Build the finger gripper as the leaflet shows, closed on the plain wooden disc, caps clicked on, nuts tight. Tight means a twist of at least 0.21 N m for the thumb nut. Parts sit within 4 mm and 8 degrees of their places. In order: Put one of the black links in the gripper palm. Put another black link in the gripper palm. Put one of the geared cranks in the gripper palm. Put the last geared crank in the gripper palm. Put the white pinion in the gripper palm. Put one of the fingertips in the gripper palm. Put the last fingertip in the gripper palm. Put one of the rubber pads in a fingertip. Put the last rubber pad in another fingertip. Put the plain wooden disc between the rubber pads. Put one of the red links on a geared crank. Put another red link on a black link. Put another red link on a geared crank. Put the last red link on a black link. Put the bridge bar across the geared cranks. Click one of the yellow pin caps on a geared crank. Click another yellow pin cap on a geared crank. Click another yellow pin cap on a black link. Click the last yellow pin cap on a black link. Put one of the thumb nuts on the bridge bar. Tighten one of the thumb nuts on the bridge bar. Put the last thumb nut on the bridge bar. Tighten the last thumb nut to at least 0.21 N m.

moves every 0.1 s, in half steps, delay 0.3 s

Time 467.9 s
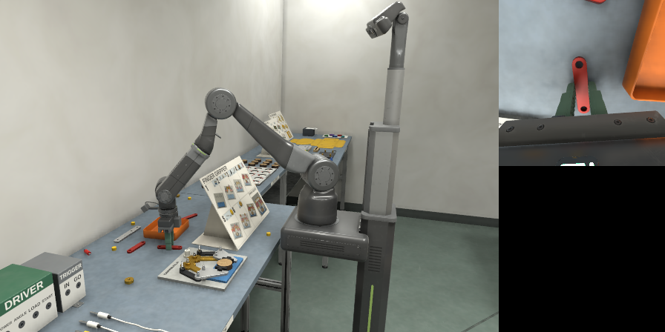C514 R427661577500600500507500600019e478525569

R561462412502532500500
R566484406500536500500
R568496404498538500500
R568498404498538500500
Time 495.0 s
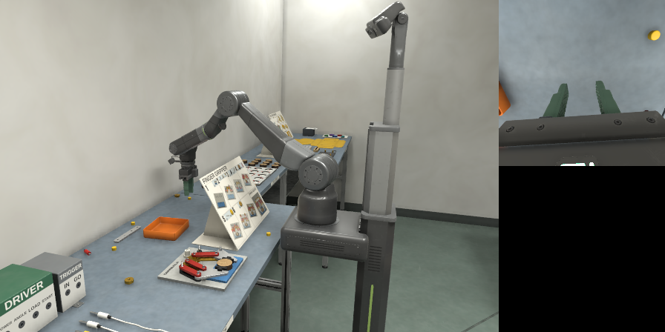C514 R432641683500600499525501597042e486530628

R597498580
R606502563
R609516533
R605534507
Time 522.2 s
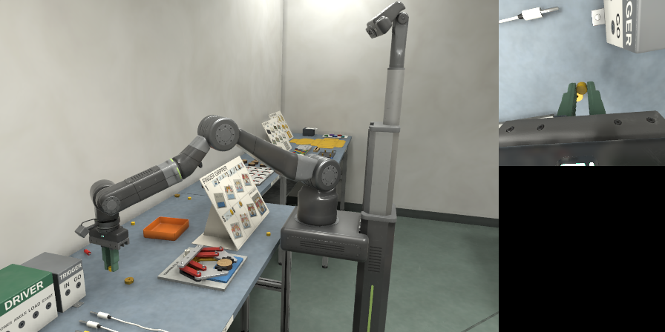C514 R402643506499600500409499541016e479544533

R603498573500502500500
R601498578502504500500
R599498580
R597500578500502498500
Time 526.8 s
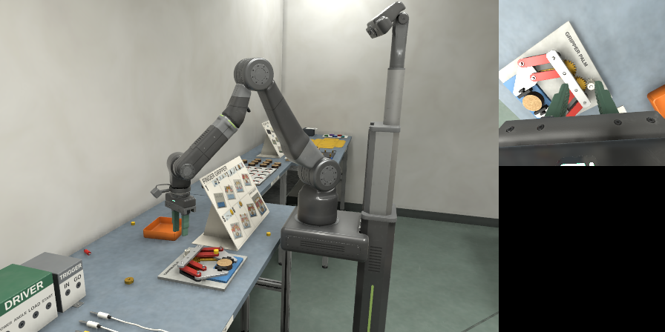C514 R441631545497600497431500573039e503503555

R418502595497536508500
R431504604497534508500
R442506613499534506500
R450508617499536506500
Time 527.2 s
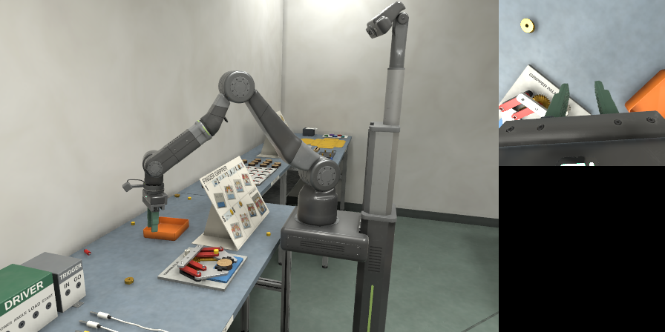C514 R418632554493600495451501587039e490512562

R456508620501536508500
R458510620501536508500
R458512620501536506500
R458516620501534506500
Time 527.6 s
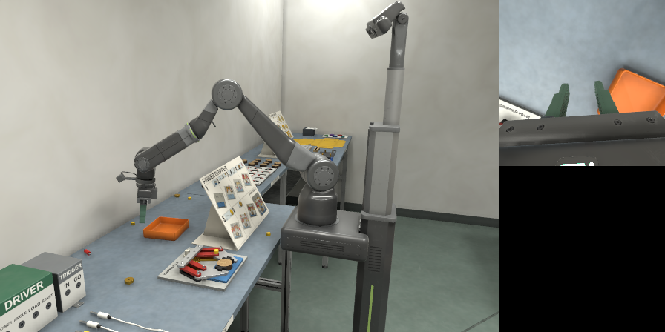C514 R402634581487599496479501598039e483518574

R454522616501534508500
R450528613501534508500
R443538601503534506500
R439546588503530506500
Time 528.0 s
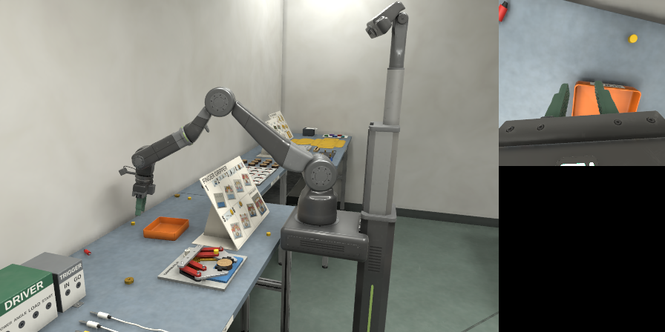C514 R392637607482598501506500600039e476526587

R455550558502520504500
R474546528502512504500
R491526507
hold
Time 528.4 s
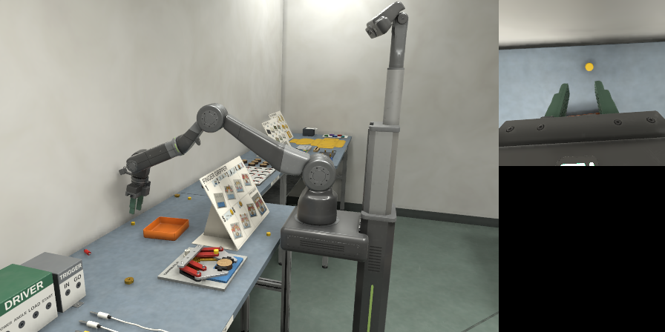C514 R379645630479597506531501595039e468543598

R502498500
hold
R502502500
R502518498
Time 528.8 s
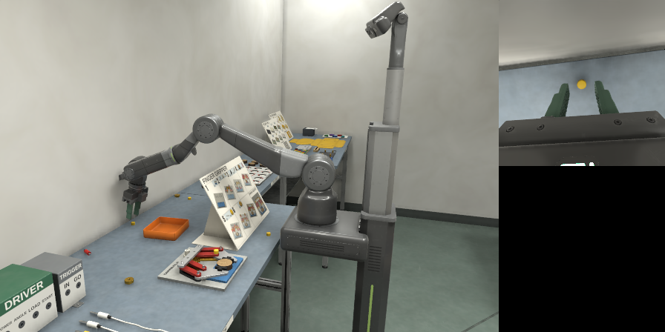C514 R376652634478597509536500593039e465550599

R504534496500498500500
R504536496
R502526498
R502514500
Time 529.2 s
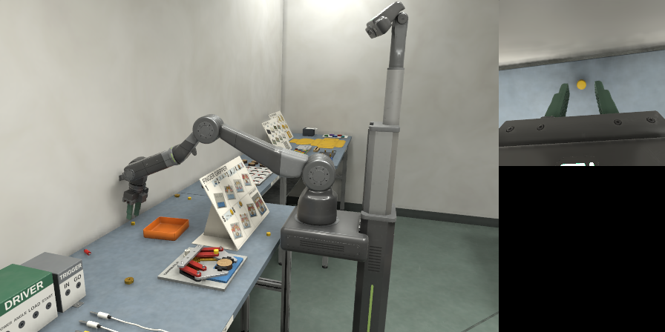C514 R376653634477597509536500593039e465551599

hold
hold
R502498500500500500461
hold
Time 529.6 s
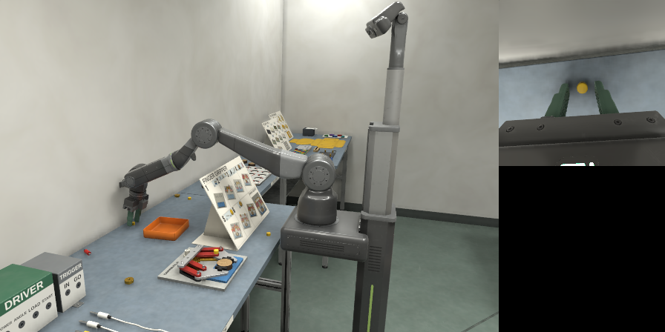C514 R376660633478597508535500594039e463555599

hold
hold
hold
hold
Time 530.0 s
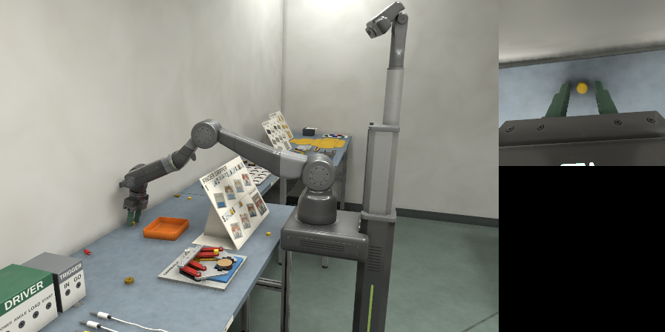C514 R376660634478597508535500594026e463555599

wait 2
R502464498
R505430488
R512418453
R521432416
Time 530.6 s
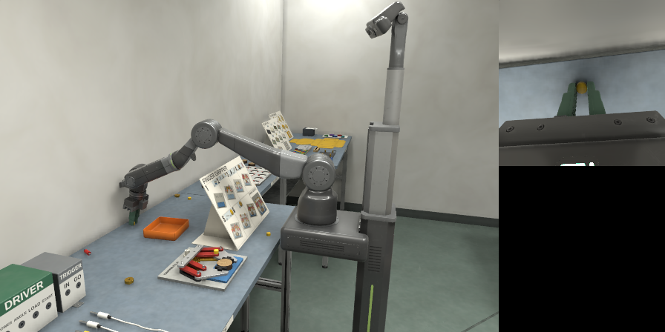C514 R376659633478597508535500594016e463555599

R531458393
R542484384
R554496385498498498500
R563496388
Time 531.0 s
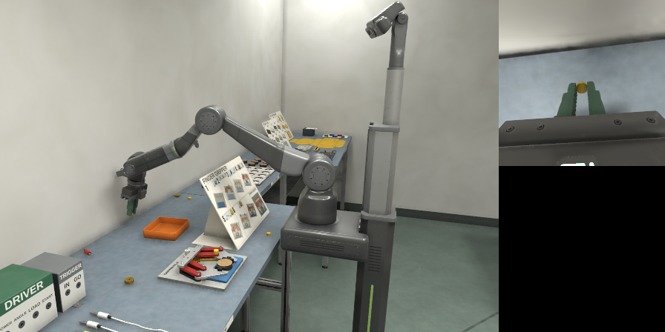C514 R379644620477597509535500594016e468541593

R571496395500498500500
R580498399
R586498404
R593498410
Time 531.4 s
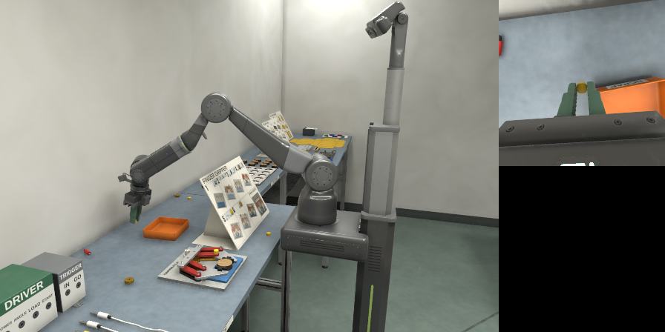C514 R391643595478597508534500594016e474529579

R595498415498498500500
R597498417
R599498419
R602498421
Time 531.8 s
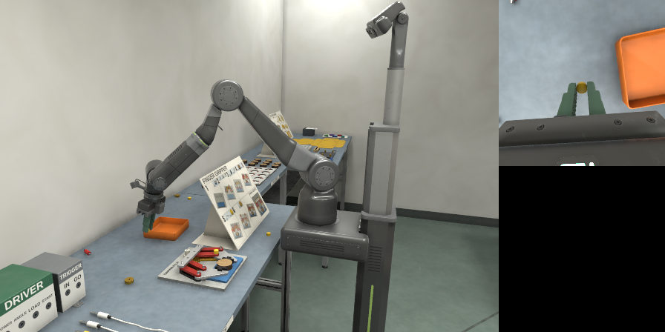C514 R410643574477597508534500594016e484518567

R602500423500498498500
R602500421
R601498419
R599498419
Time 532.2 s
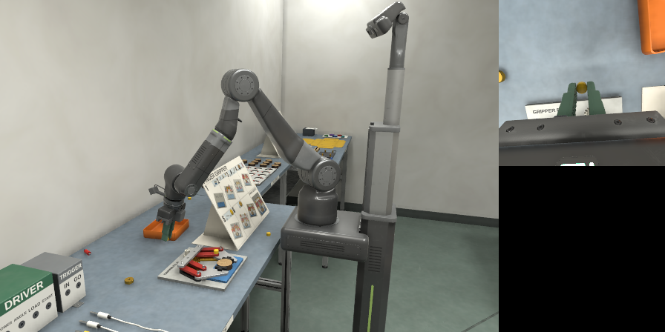C514 R432643556477597508533500594016e495510556

R595502417498498500500
R587508418
R563518436
R539526461
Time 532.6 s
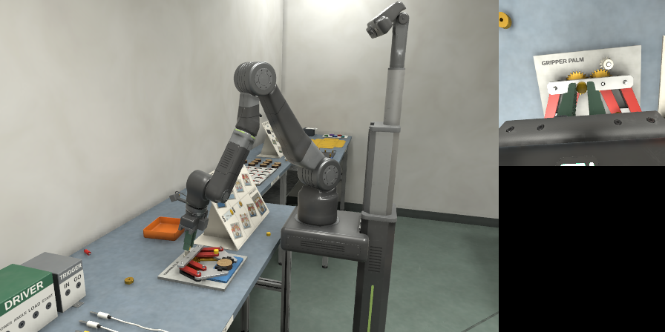C514 R453643538477597508532500595016e506505545

R517518483
R504506496
hold
hold
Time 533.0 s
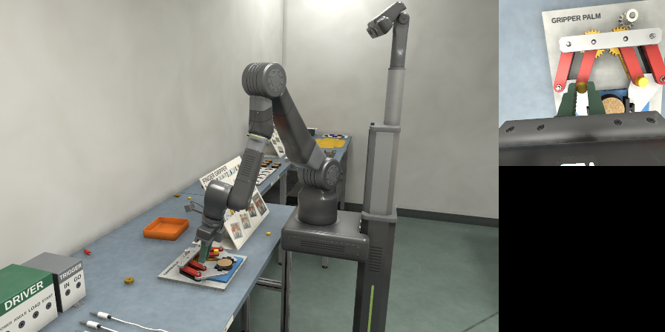C514 R466647526477597507532500595016e513505535

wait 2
R500504500
R500508500
R500514502
R502518502
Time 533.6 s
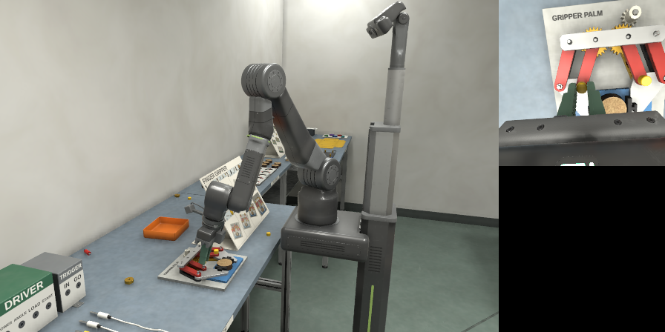C514 R465647526477597507532501595016e512506534

R502520502
R500522502
R500518502
R500514502
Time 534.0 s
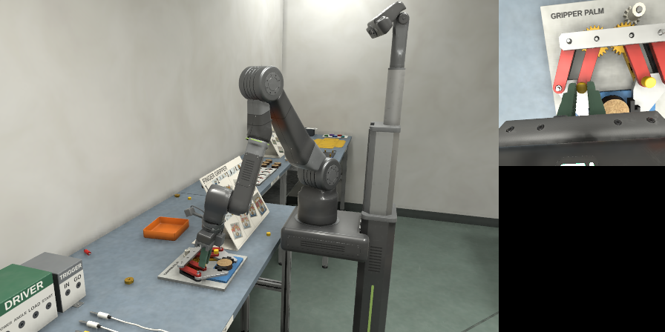C514 R465650525477597507532500595016e510508533

R500502502
R500492502
R500490502
hold
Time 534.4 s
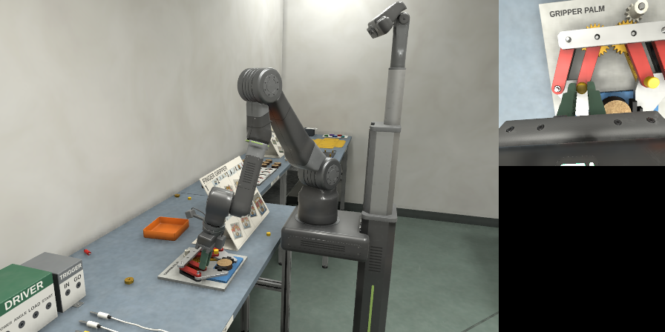C514 R465651525477597507532501595016e509509532

hold
hold
hold
R500500502500500500510
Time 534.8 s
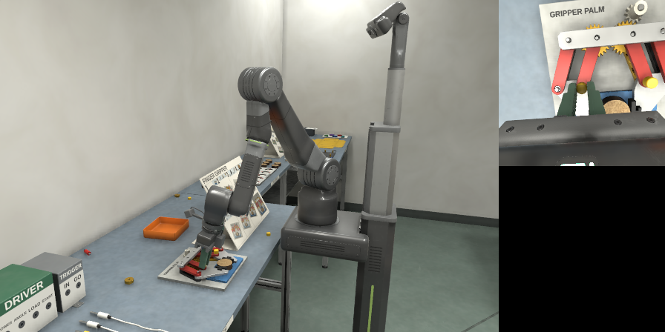C514 R465651525478597507532501595016e510509533

R500500502500500500507
hold
hold
R502496500
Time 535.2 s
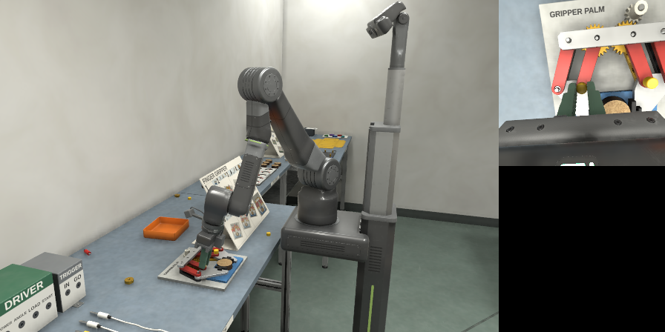C514 R465651525478597507532501595016e510509533

R502482500
R502468502
R502466502
R502472502
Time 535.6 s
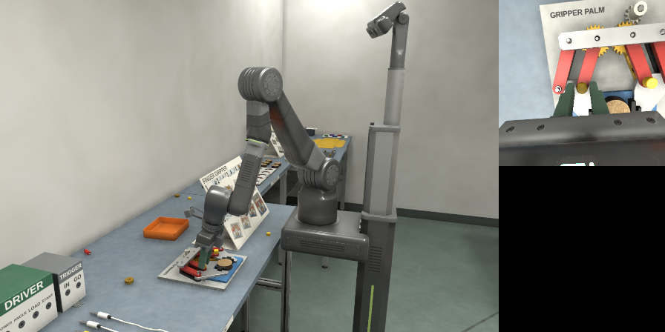C514 R465650525478597507532500595023e510508533

R502484500
hold
R500500502
hold
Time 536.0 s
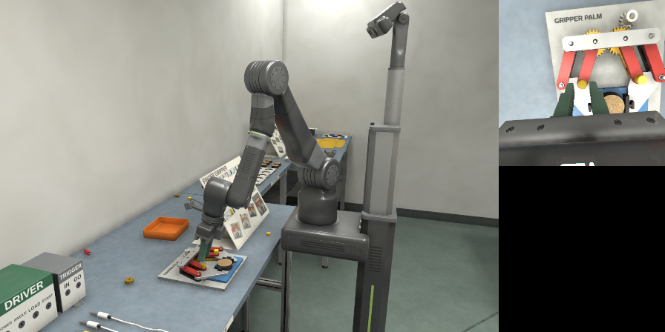C514 R465643525477597507532501595023e514504536

hold
hold
B497497500
B488489500
B476479500
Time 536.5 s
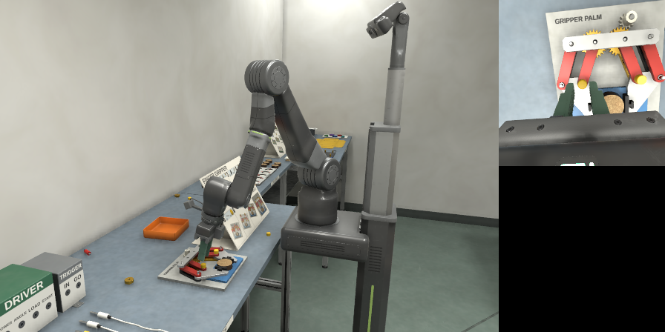C514 R465643525478597507532501595023e515504536

B468471500
B466470500
B472475500
R498502498 B483485500
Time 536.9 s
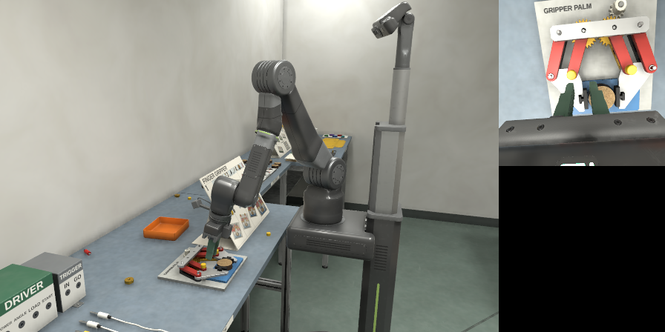C514 R474644529478597507532500595023e521503539

hold
hold
hold
hold
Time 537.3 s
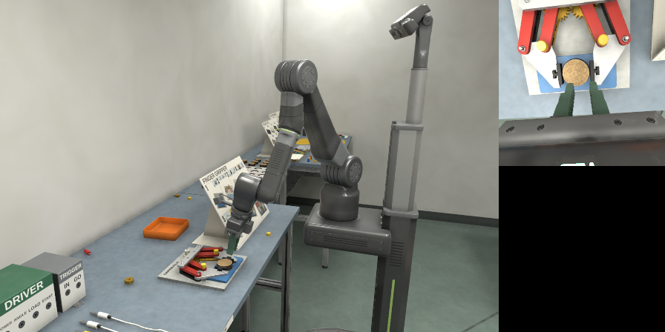C514 R487643535477597507532501595023e536504545

hold
hold
hold
R507476515500500498516
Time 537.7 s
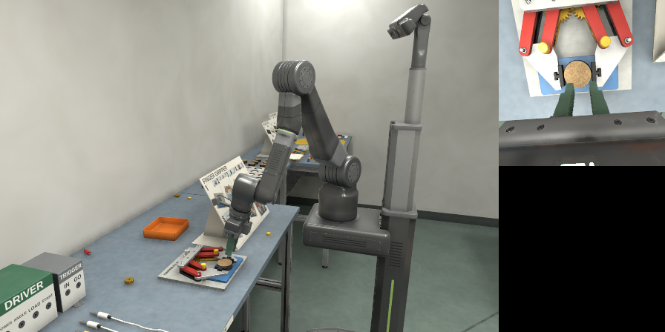C514 R486643534478597507532501595023e536504545

R517454537
R534458567497502494500
R546476592497502492500
R551490604497502490500
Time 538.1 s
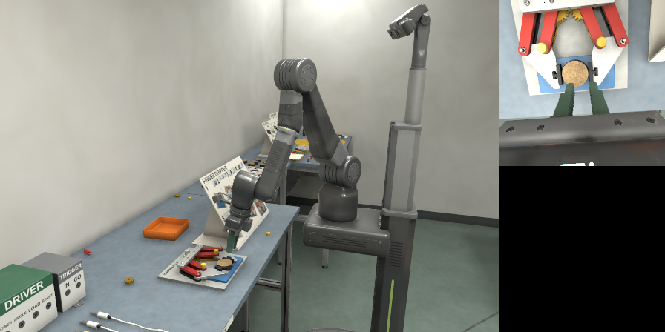C514 R487640536478597507531500595023e537502546

R553498606497502490500
R553504606497502490500
R553506608497502490500
R553508608497502490500
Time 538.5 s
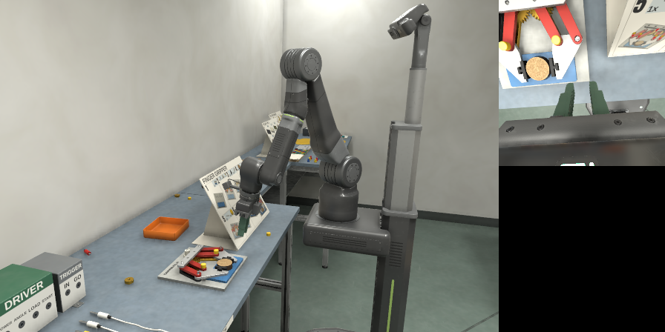C514 R497635556484599504533501594023e542494559

R551512606497502490500
R551518606499502490500
R551526604499502490500
R548540596499502492500
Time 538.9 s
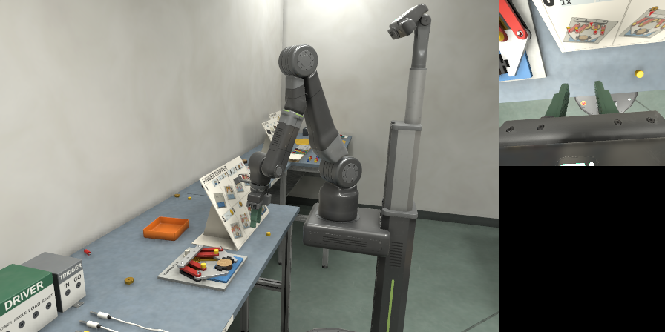C514 R507637577491600502534501594039e541491571

R541550585499502492500
R527552558499500494500
R513546529
R505526510
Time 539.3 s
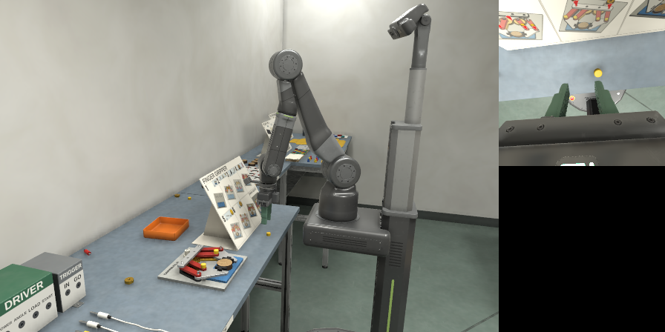C514 R520644601498600500535501594039e532494584

R502508502
hold
hold
hold
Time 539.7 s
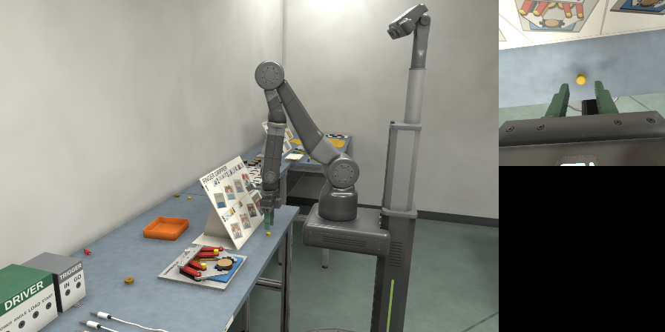C514 R522652607500600500535500594039e519502591

hold
hold
R500500500
hold
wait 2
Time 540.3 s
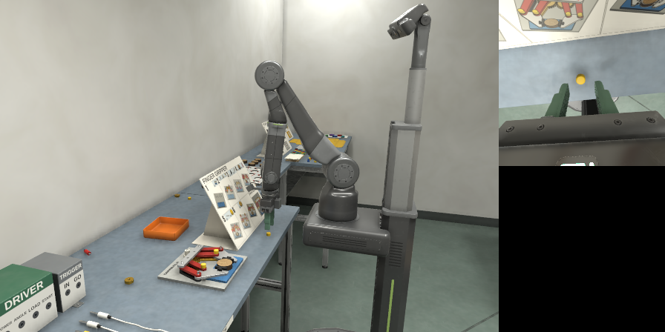C514 R522652607500600500535500594039e519503591

R500518498
R498536498500502500500
R498536498
R502526500
R504514500
hold
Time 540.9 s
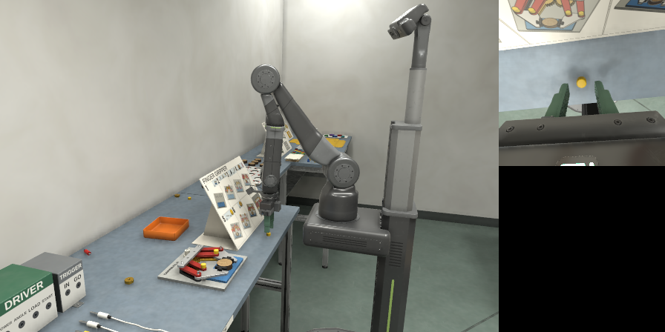C514 R521656607500600500536500593039e514507591

hold
R500498500500500500461
hold
R502500500
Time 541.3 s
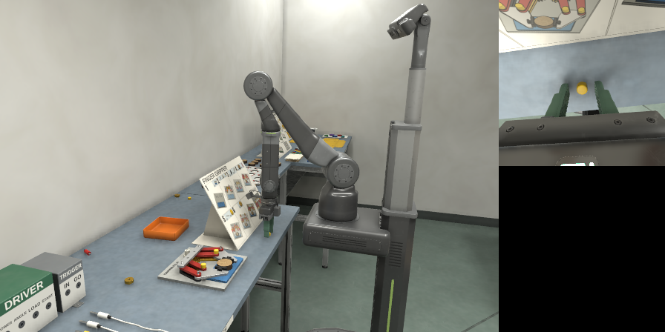C514 R522660607500600500536500593039e509511590

hold
hold
hold
hold
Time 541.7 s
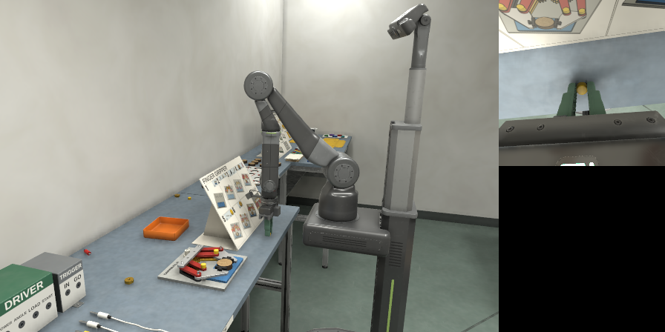C514 R521660607500600500536500593016e510511590

hold
R500468498
R495436490
R479424466
R460432437500498500500
R444456414
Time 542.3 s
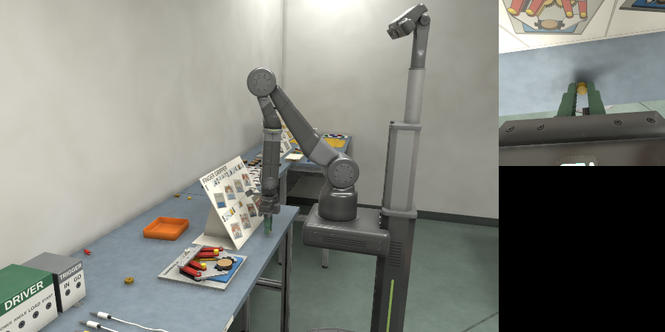C514 R521655606500600500536500593016e513508590

R437482403
R433496399498498500500
R433500399
R435502399
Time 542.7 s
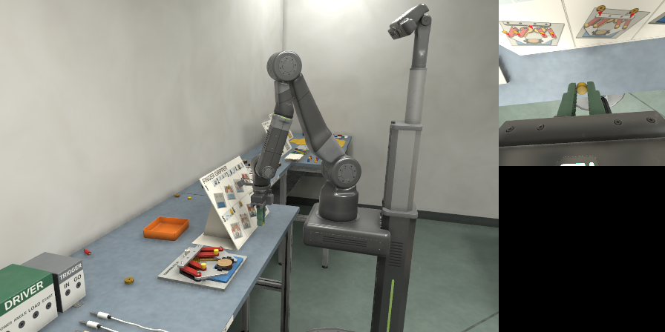C514 R511643591500600501535499594016e531495581

R433500397
R433500397498498500500
R435500399
R435500401
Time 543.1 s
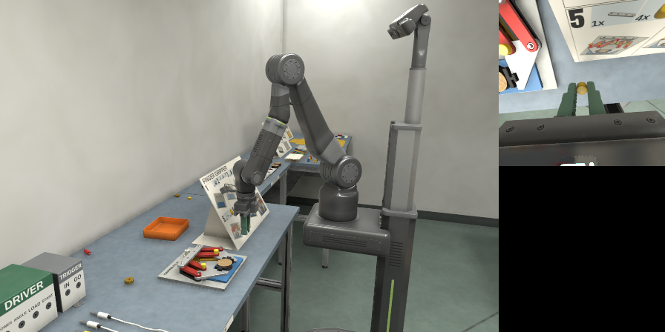C514 R497643569500600500535500594016e531498568

R435500401498498500500
R435500399
R435500401
R435502403
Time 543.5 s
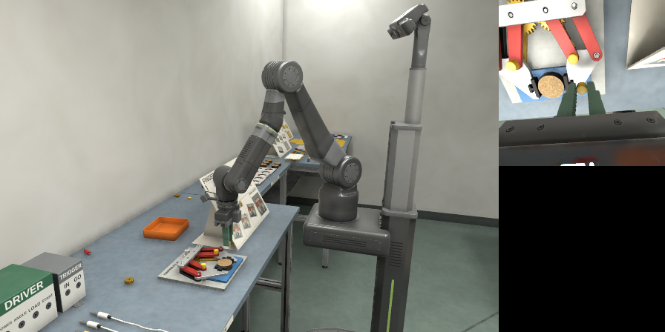C514 R482643546500600500534500594016e528503556

R440508409500498500500
R458518431
R474524460
R488514483498500502500
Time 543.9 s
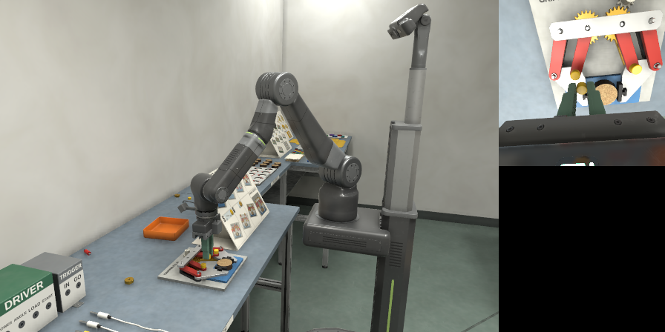C514 R467644524501600500533500594016e523512546

hold
R502498502
hold
hold
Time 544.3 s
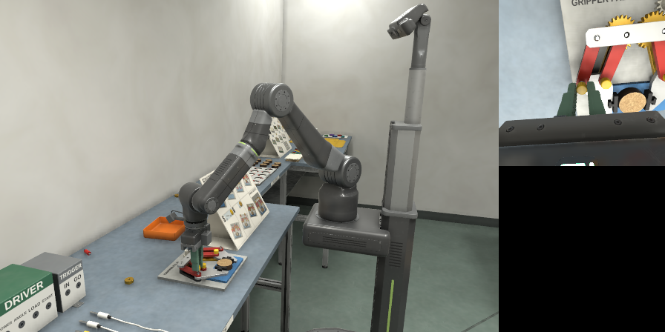C514 R462648516501600500532500595016e519520540

hold
hold
R504496502
hold
R502498502
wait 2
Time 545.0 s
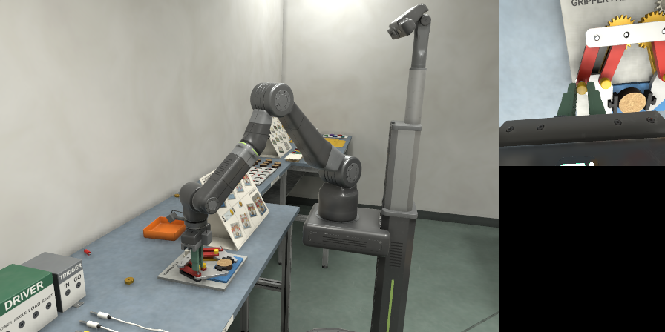C514 R462648516500600500532500595016e519520540

R502502502
R502506500
R502512500
R502516502
R502520502
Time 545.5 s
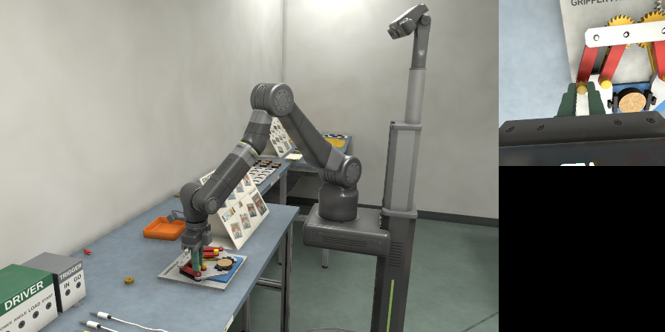C514 R462648516500600500532500595016e519520540

R502524502
R502518502
R502516502
R502506502
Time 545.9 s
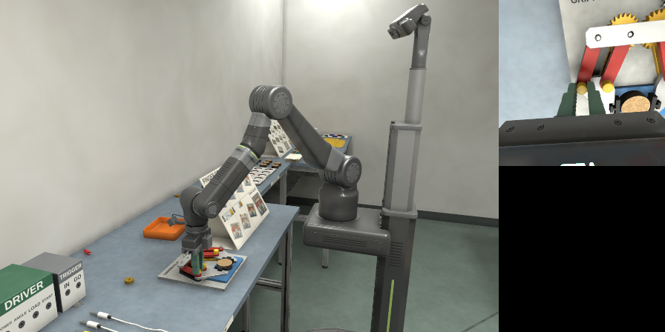C514 R462651516500600500532500595016e518522539

R502494502
R500492502
hold
hold
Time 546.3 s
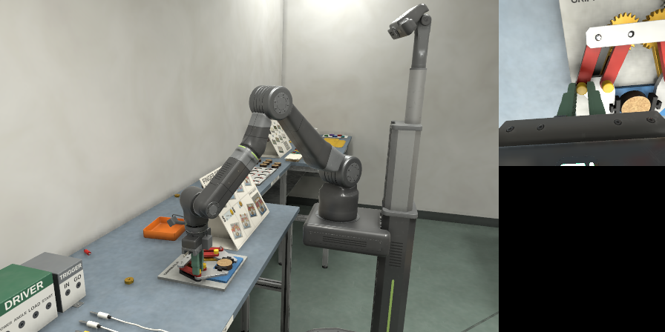C514 R462651516500600500532500595016e518522539

R502498504
R503500506500500502510
R503500506500500500507
hold
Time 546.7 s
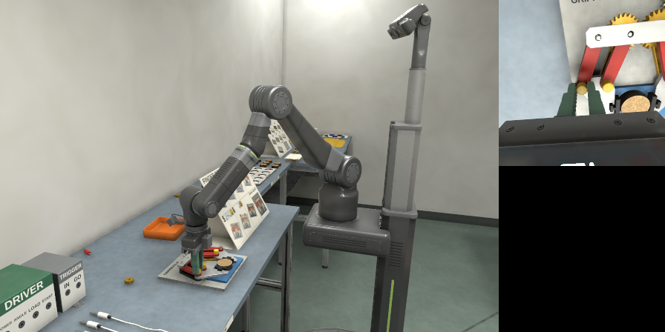C514 R462651516501600500532500595016e518522539

hold
hold
R502498502
R502494502
